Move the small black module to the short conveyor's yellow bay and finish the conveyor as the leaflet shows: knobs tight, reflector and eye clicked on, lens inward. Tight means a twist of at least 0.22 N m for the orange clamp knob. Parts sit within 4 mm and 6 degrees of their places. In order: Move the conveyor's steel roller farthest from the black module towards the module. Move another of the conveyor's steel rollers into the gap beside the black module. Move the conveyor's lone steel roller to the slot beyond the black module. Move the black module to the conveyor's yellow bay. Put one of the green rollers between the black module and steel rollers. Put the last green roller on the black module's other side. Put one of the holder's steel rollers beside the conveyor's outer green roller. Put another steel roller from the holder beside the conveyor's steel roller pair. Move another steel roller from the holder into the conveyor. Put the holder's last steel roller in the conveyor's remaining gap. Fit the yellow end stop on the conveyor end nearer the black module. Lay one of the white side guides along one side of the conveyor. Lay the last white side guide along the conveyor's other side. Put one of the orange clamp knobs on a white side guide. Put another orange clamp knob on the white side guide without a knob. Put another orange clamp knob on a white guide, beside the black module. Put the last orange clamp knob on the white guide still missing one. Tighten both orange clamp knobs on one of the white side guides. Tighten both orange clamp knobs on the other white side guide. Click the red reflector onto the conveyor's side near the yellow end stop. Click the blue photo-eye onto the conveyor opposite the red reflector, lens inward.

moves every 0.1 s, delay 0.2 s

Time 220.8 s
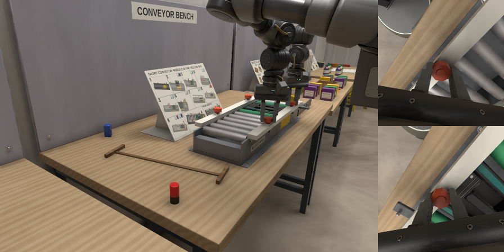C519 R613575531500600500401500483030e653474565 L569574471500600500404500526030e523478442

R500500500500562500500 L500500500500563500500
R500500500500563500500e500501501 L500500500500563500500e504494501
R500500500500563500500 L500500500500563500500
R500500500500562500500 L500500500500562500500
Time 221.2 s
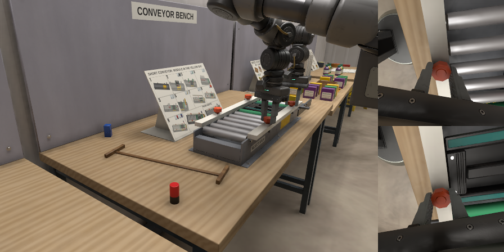C519 R613575531500600500422500562030e654475566 L569574471500600500455500589030e524476442

R500500500500563500500 L500500501500563500500
R500500500500563500500e499500500 L499500501500563500500e504494501
R500500500500563500500 L500500501500563500500
R500500500500563500500 L500500501500563500500
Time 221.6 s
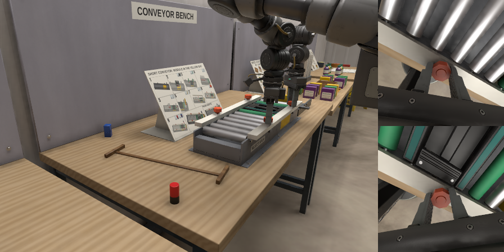C519 R613575531500600500499500600030e654476566 L569574471500600500541500591030e525475442

R500500500500562500500 L500500501500562500500
R500500500500563500500e499500500 L500500501500563500500e504494502
R500500500500564500500 L500500502500563500500
R500500500500563500500 L500500502500563500500
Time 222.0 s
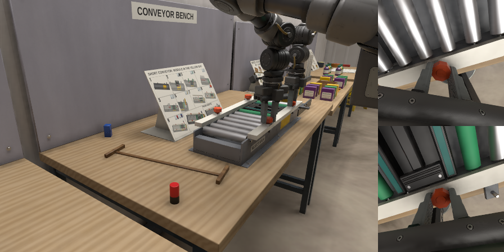C519 R613575531500600500577500564030e654477566 L569574471500600500597500526030e526473442

R500500500500563500500e500502500 L500500502500563500500e505494502
R500500500500564500500 L501500502500564500500
R500500500500563500500 L501500502500563500500
R500500500500563500500e499502500 L501500501500563500500
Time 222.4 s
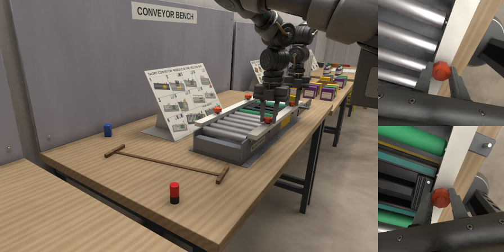C519 R613575531500600500598500480030e654478566 L569574471500600500581500441030e527470443

R500500500500563500500 L501500501500563500500
R500500500500563500500e500500500 L501500501500563500500e505494503
R500500500500563500500 L501500501500562500500
R500500500500562500500 L501500501500561500500
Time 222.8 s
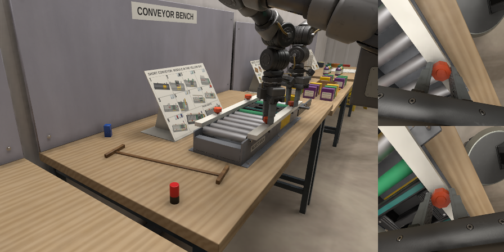C519 R613575531500600500546500411030e655479567 L569575471500600500505500400030e528468443

R500500500500552500500e500501500 L501500501500552500500e504495502
R500500500500539500500 L501500501500539500500
R500500500500522500500 L501500500500523500500
R500500500500509500500
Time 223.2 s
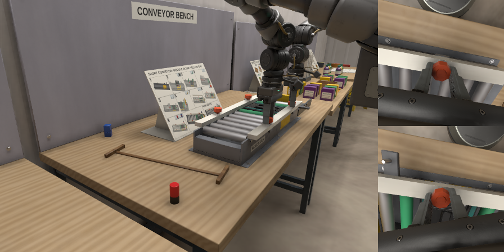C519 R613575531500600500470500405030e655479567 L569575471500600500433500426030e529466444

hold
hold
R500500500500500500511 L501500500500500500511
hold
hold
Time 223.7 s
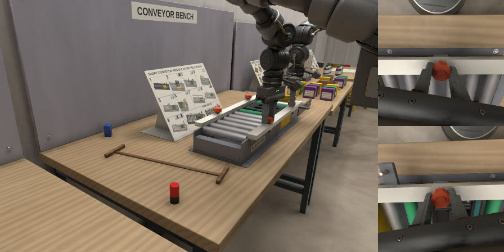C519 R613575531500600500457500410030e655479567 L569575471500600500424500436030e530466444

hold
R500500500500496500500 L500500500500496500500
R500500500500480500500 L500500500500480500500
R500500499500461500500 L500500500500461500500
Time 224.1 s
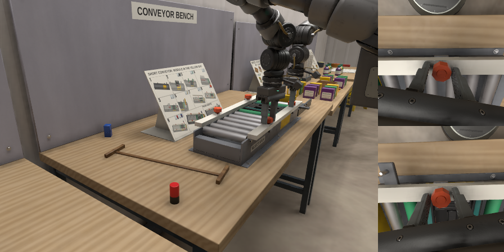C519 R613575531500600500458500409041e655479567 L569575471500600500424500435041e530466444

R500500500500447500500e500496499 L500500500500447500500e497503499
R500499500500440500500 L500500500500440500500
R500499500500438500500 L500500500500437500500
R500500499500437500500e499498499 L500500500500437500500e497504499
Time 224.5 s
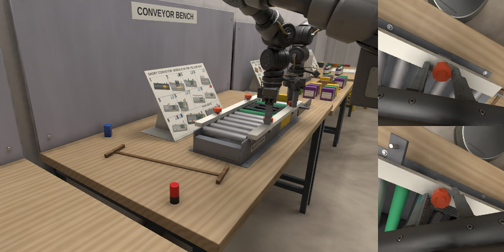C519 R613575531500600500513500401041e655479567 L569575471500600500471500404041e529467444

R500500500500437500500 L500500500500438500500
R500500500500437500500 L500500499500438500500
R500500500500437500500e500497499 L500500499500436500500e497504499
R500500500500438500500 L500500500500437500500
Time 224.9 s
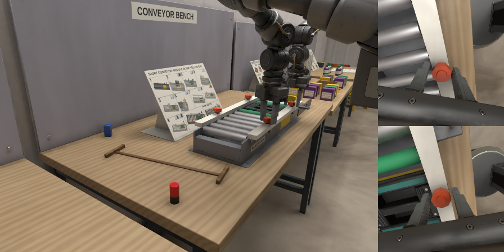C519 R613575531500600500586500448041e654478566 L569575471500600500556500417041e528469443

R500499500500437500500 L500500500500437501500
R500500499500437500500e500496500 L500500500500437501500
R500500500500437500500 L500500500500437500500
R500500500500437500500 L500499500500437500500e498503499
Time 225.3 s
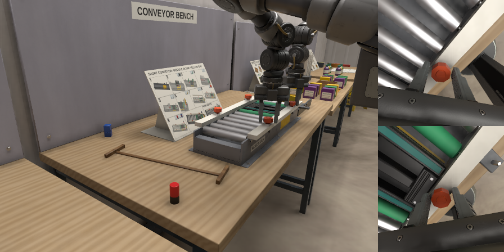C519 R613575531500600500594500533041e654478566 L569575471500600500600500491041e527471443

R500500500500437500500 L500500499500437500500
R500500500500437500500 L500500499500437500500
R501500500500437500500e500497499 L501500500500437500500e497503499
R500500500500436500500 L500500500500437500500
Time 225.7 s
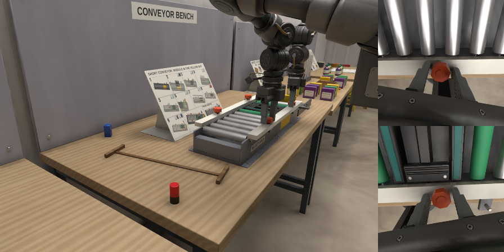C519 R613575531500600500544500590041e654476566 L569574471500600500577500564041e526473443

R500499500500437500500 L500500500500437500500
R500499499499437500500e500497499 L500500500500436500500
R500500500499437500500 L500500500500436500500
R500500500500437500500 L500500500500437500500e501503501
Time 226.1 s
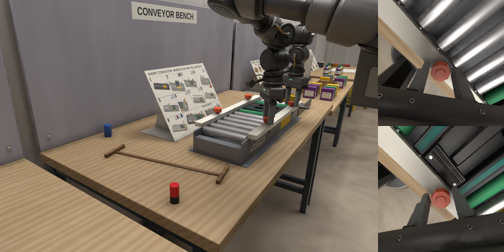C519 R613575531500600500448500585041e653476566 L569575471500600500488500599041e524475442

R500500500500437500500 L500500499499437500500
R500499500500438500500e499497499 L500500500500439500500
R500500500500448500500 L500500500500449500500
R500500500500461500460 L500500500500461500460
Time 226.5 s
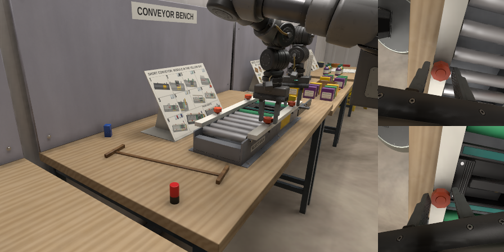C519 R613575531500600500401500513041e653475565 L569575471500600500415500552041e524477442

R500500499500478500500 L500500500500478500500
L500500500500492500500
R500500500
R500500500500500500500
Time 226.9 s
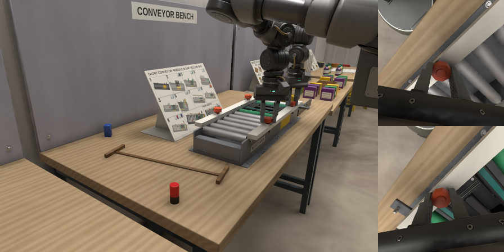C519 R613575531500600500406500466031e653475565 L569575471500600500400500509031e523479442

L500500500500500500500
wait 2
R500500500500518500500 L500500500500518500500
R500500500500538500500e500499500 L500500500500538500500e502494501
R500500500500551500500 L500500500500551500500
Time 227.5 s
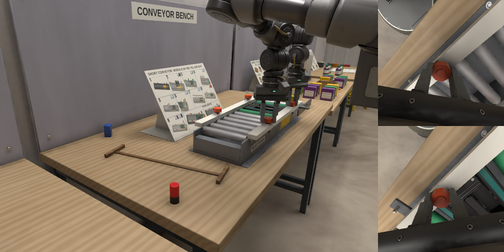C519 R613575531500600500406500466030e653475565 L569575471500600500400500508030e523479442

R500500500500555500500 L500500500500556500500
R500500500500558500500e502500501 L500500500500558500500
R500500500500559500500 L500500500500559500500
R500500500500558500500 L500500500500559500500e503493501
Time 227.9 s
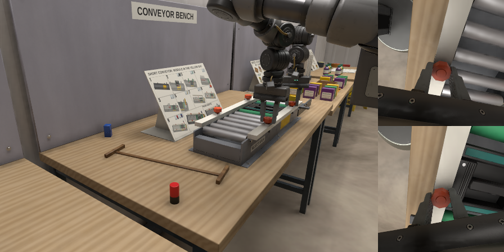C519 R613575531500600500404500528030e653475565 L569575471500600500425500566030e524477442

R500500500500558500500 L499500500500559500500
R500500500500558500500 L499500501500559500500
R500500500500558500500e500501500 L499500501500558500500
R500500500500559500500 L499500501500559500500
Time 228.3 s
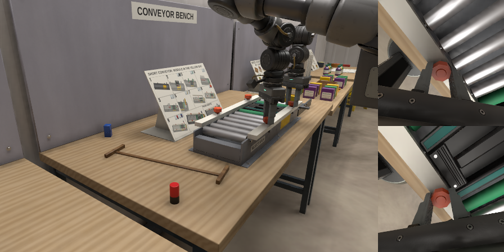C519 R613575531500600500455500590030e654476566 L569575471500600500498500600030e525475442

R500500500500559500500 L499500501500559500500e503493501
R500500500500558500500 L499500501500559500500
R500500500500558500500e500500500 L500500502500559500500
R500500500500559500500 L500500502500559500500
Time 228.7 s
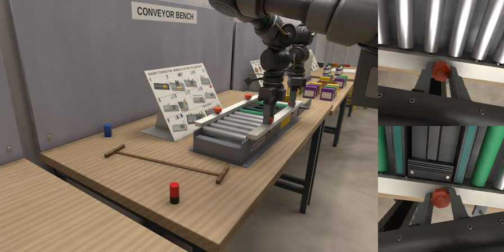C519 R613575531500600500536500593030e654477566 L569575471500600500572500569030e526473443

R500500500500558500500 L500500502500558500500
R500500500500558500500 L500500502500559500500e503494501
R500500500500558500500 L500500502500559500500
R500500500500559500500e498500499 L501500502500559500500
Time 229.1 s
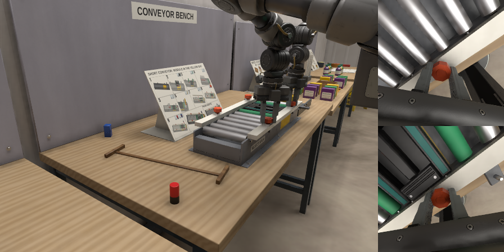C519 R613575531500600500593500537030e655477566 L569575471500600500600500493030e526472443

R500500500500559500500 L501500502500557500500
R500500500500558500500 L501500502500549500500
R500500500500558500500e499501500 L501500502500539500500e503495501
R500500500500558500500 L501500501500530500500
